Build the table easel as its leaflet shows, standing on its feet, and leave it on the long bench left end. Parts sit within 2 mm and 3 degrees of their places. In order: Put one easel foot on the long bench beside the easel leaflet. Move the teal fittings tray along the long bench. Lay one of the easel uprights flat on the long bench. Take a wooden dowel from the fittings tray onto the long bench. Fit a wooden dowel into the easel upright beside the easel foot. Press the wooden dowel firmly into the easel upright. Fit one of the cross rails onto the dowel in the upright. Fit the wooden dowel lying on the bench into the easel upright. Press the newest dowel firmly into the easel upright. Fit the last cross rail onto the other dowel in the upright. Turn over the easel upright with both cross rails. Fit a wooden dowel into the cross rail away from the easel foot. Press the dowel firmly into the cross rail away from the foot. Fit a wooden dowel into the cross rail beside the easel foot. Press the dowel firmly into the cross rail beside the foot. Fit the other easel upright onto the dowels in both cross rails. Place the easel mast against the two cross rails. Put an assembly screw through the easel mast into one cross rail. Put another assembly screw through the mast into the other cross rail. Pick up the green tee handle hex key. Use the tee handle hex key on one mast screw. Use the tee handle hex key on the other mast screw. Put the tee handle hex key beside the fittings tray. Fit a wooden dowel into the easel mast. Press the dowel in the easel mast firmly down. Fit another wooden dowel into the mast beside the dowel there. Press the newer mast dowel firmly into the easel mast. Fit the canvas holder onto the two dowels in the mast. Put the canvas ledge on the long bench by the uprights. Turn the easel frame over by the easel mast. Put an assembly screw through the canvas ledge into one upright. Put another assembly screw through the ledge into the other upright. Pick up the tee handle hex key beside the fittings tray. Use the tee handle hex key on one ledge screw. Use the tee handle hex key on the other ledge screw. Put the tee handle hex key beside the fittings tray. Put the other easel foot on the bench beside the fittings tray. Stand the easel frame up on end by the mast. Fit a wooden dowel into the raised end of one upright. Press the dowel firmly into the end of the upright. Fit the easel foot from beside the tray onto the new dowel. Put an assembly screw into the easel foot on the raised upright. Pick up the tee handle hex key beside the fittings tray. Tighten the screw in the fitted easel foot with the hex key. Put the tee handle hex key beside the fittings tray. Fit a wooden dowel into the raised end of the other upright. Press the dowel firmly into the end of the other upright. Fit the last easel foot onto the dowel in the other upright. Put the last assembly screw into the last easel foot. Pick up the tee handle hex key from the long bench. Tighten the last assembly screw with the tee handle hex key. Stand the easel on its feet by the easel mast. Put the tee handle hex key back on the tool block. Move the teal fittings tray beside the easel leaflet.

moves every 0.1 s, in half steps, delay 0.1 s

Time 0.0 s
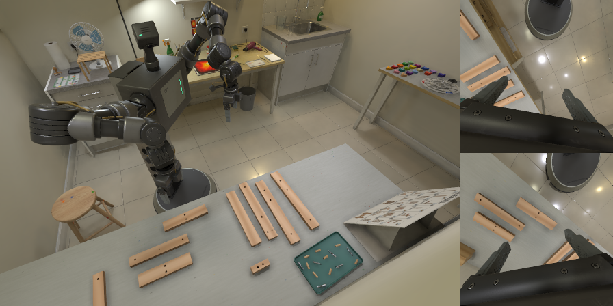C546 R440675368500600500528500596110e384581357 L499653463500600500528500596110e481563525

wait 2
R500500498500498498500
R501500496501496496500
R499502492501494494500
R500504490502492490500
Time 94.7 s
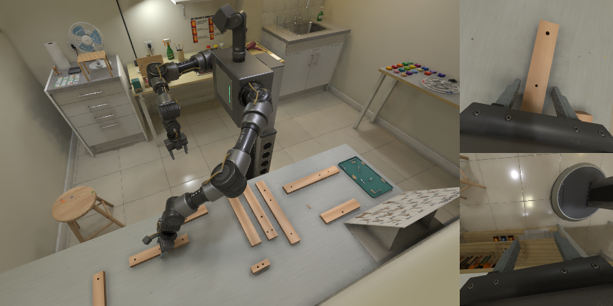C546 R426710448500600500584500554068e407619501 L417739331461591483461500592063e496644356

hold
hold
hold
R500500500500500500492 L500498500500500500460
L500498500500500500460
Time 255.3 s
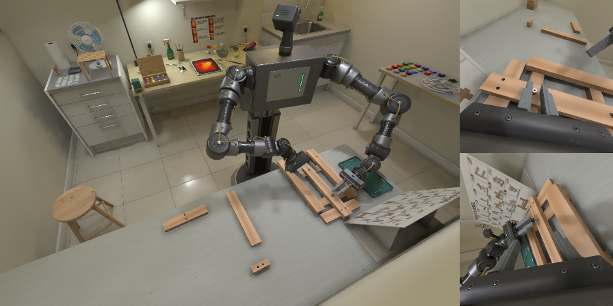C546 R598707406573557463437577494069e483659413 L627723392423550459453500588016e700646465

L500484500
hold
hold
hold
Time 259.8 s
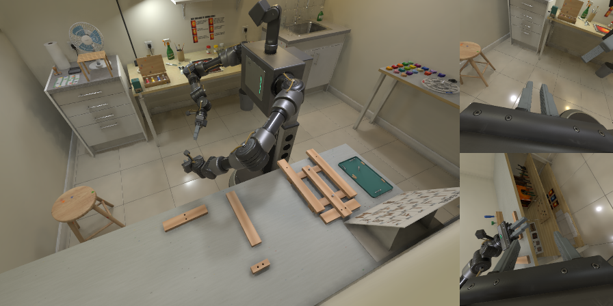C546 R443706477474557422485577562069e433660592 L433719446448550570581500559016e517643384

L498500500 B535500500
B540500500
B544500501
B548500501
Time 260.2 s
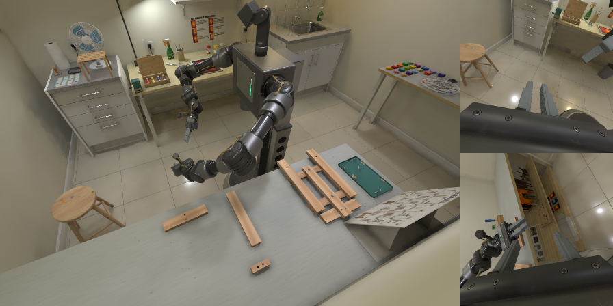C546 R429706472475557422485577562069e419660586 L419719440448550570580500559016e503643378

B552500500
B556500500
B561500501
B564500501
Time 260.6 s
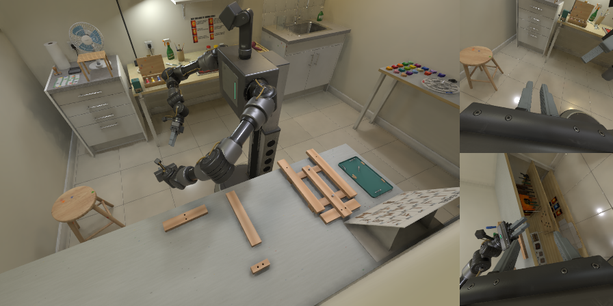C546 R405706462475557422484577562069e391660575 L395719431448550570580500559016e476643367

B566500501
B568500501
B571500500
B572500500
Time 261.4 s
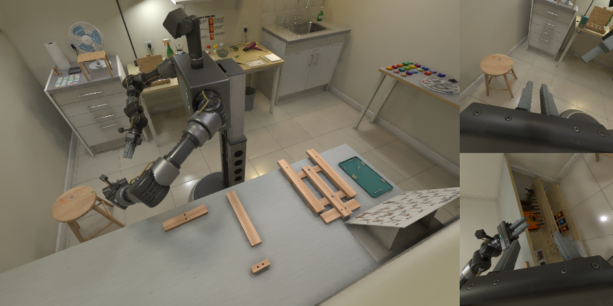C546 R348706438475557422484577562069e333659551 L338719407448550569580500560016e419643344

B571500500
B570500500
B570500501
B566500501
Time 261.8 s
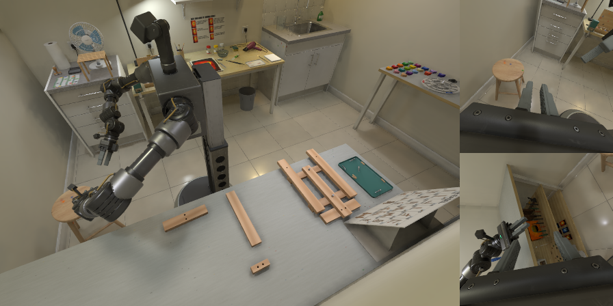C546 R322706428475557422484577562069e311659542 L313719397448550569580500560016e397643335

B563500501
B560500500
B557500500
B552500500
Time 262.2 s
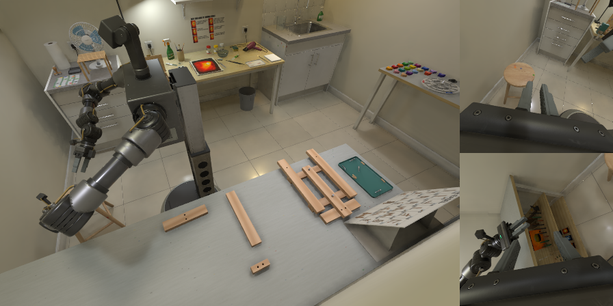C546 R296707417475557422484577562069e285659531 L287719386448550569580500560016e371643324

B548500501
B543500501
B539500500
B534500500
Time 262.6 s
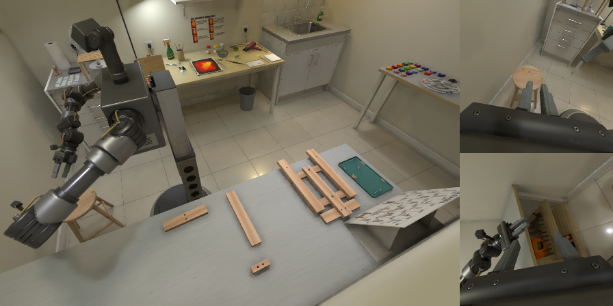C546 R276707409476557422484577562069e265659523 L267719377448550569580500560016e352643316

B528500500
B522500500
B517500500
B511500500
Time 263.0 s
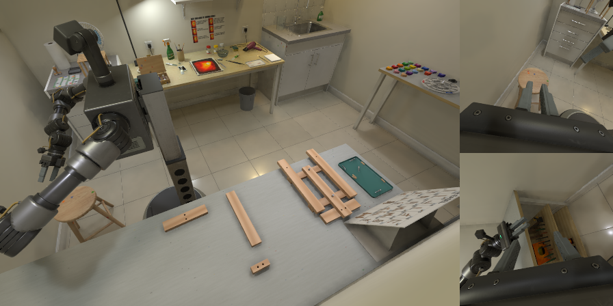C546 R264707403476557422484577562069e252659518 L254719372448550569580500560016e338643311

B505500500
B501500506
B500500518
R502498498 B500500534
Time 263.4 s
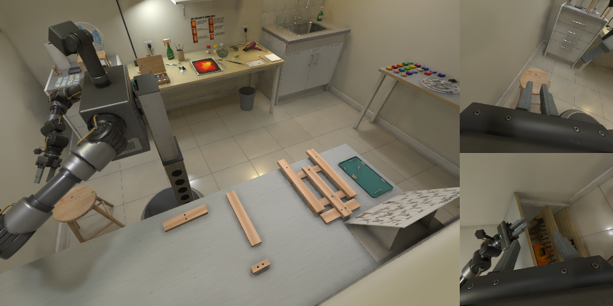C546 R262707401477557421483577561069e249660514 L253719370447550569579500561016e341643309

B500500547
R501500494 L503502494 B500500559
R503500496 L503500496500498500500 B500500566
L504498499 B500500569
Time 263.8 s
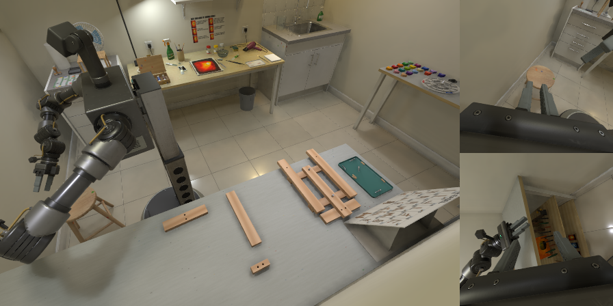C546 R272707384489557419474577558069e241660491 L268719351437550560569500573016e366643305

L502498500 B500500568
B500500562
B500500553
L498500502 B500500542
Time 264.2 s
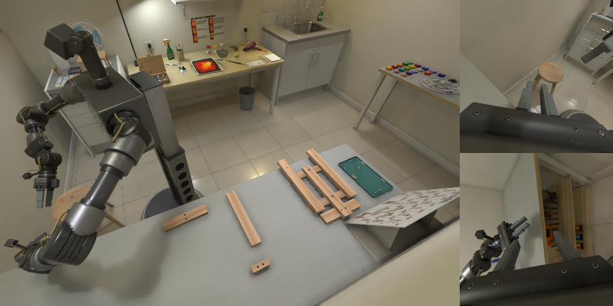C546 R287706366503557418464577552069e237660470 L289719333427550547554500584016e389643304

B500500527
R497500504 L497498504
L495498503500502500500
R495500503 L495500503
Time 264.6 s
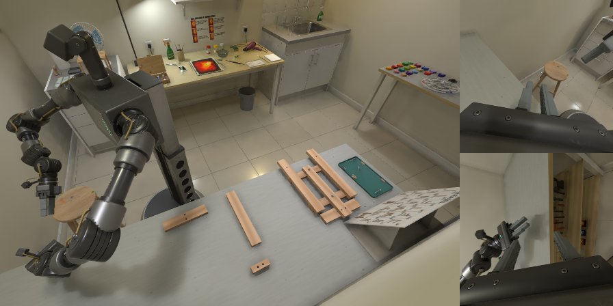C546 R295707358510557419460577549069e237660457 L300719326423550540546500589016e402643306

hold
hold
hold
hold
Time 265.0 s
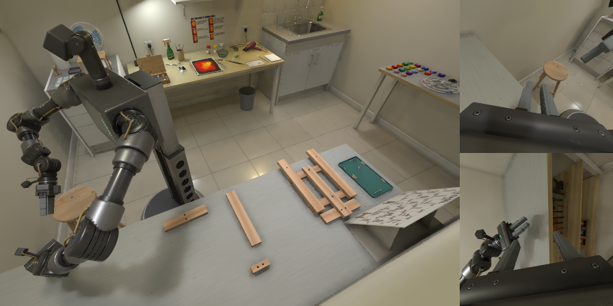C546 R294707359510557419460577549069e236660458 L299719326424550541547500588016e402643306

hold
L509498495507494493540
L522494488519488485540
L546488472534476469540
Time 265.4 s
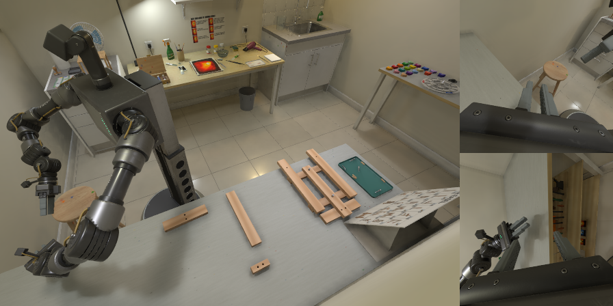C546 R294707359510557419460577549069e236660458 L299719326424550541546498589016e402643306

L562484460548464458540
L573482456556456449540
L575482454558452447540
L577480453556450447540
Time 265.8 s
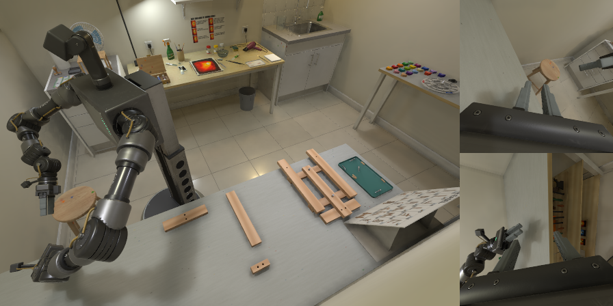C546 R294707359510557419460577549069e236660458 L310716319429557541521462590029e411638304

L579480453554448447540
L579480455552444446537e545462498
L579480455552442446500
L577480455550442446500
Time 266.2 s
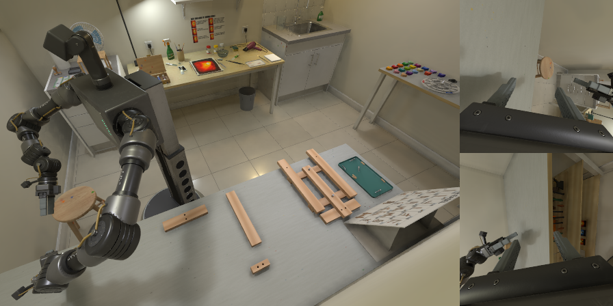C546 R294706359510557419460577549069e237659458 L328712309437567539465431563094e424630304

L576480453546440445500
L574478450544438447500
L578480451542436449500
L581480454540432448500
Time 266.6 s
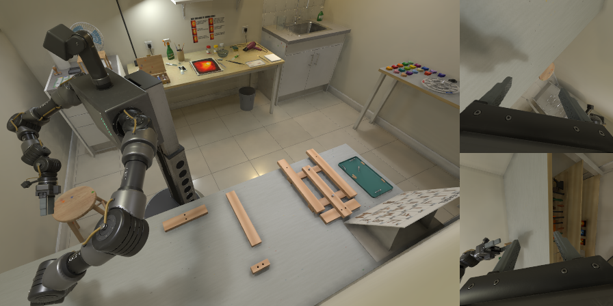C546 R294707359510557419460577549069e237660458 L343708300447576538423438516095e431625304

L581480454538430448500
L579480453535430449500
L580480451533430449500
L580482451531428451500
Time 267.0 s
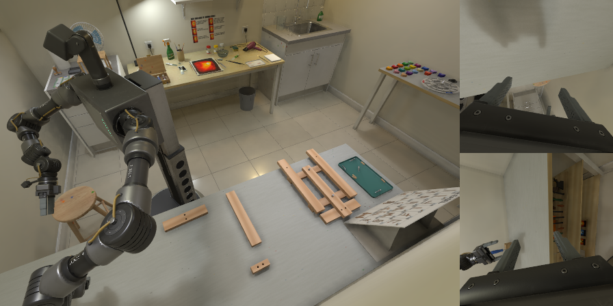C546 R295707359510557419460577549069e237660458 L358704292455582536412465469095e435622305

L580480451529426450500e498474500
L580480451527424452500
L577480453525424452500
L577480453521422451500
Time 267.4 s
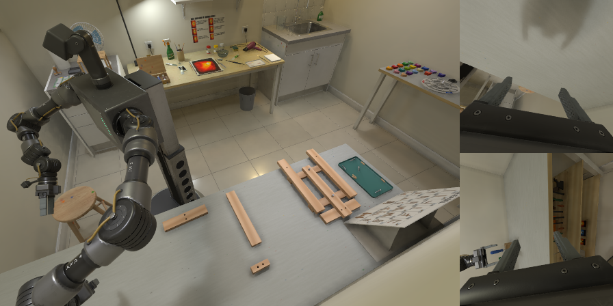C546 R294706359510557419460577549069e237659458 L375700281467588533440508420095e435618305

L578480451519422453500e478474498
L578478451516422454500e476466498
L578478451512420453500e466468498
L576476449510418455500e460474497
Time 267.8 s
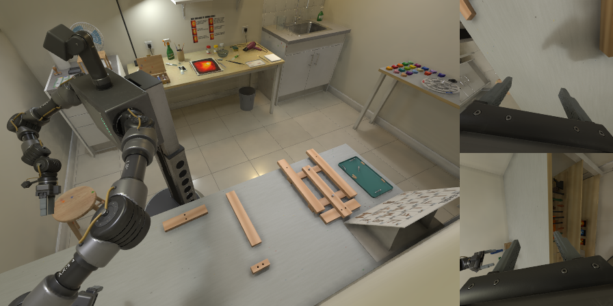C546 R294707359510557419460577549069e237660458 L389696273477592531488529405095e432614305

L578478449508420457500e454482496
L582480448503426460500e456488496
L585486446496440467500e462496497
L592498439486468477500e476514498
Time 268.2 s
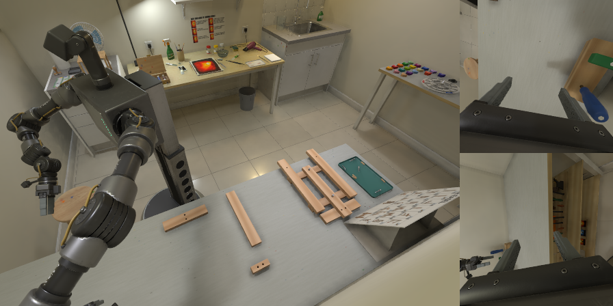C546 R294707359510557419460577549069e236660458 L405692263488595527547530417095e424610304

L597510434480494486500e485536495
L602522429475520493500e493554495
L600532428472534499500e511558494
L589544437474538499500e518558499
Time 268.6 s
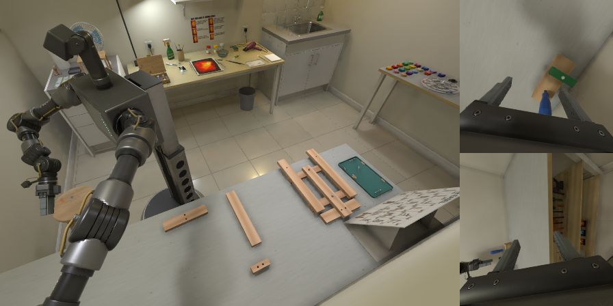C546 R294707359510557419460577549069e236660458 L423693251496599515558515420095e421616303

L572552452480532498500
L544552469486520498500
L524548482492510499500
L506530491
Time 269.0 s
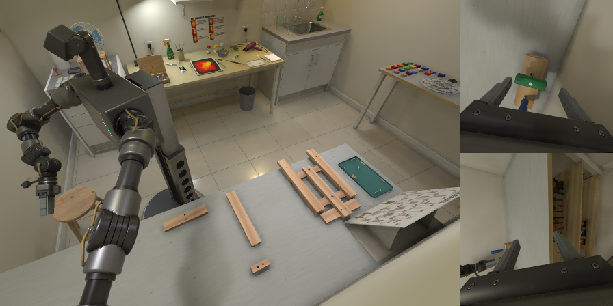C546 R295707359510557419460577549069e236660458 L438703242498600503541504409095e425626303

hold
L498502498498502500500
hold
hold
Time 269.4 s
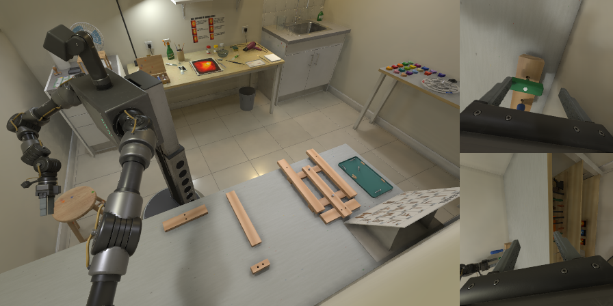C546 R294707359510557419460577549069e236660458 L438707241498600501540502408095e425628304

hold
L493500505500502500500
L486500512
L478502518500504498500
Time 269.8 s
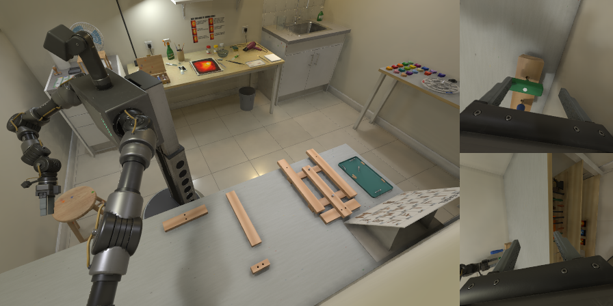C546 R294707359510557419460577549069e236660458 L438707241498600501539502408095e426627304

L478510520502504498500
L485528516
L495544507
L500552502
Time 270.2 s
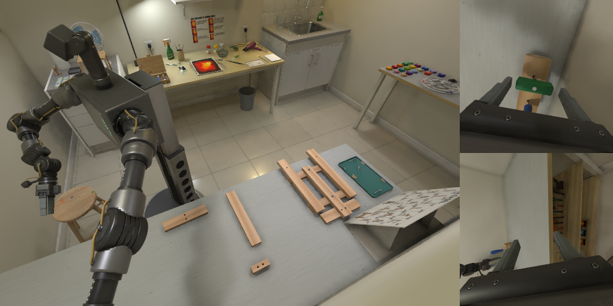C546 R294706359510557419460577549069e236660458 L434709244499600502537502407095e428627304

L498548502
L498534502
L498520500
L500508500
